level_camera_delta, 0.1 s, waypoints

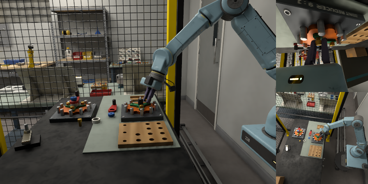R 36 262 813, -39 89 -25, 52 -1 -85, 15. Base. Camera 318, -1 27 96, 100 3 0

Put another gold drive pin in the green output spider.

R500500500500500500514 B500500500
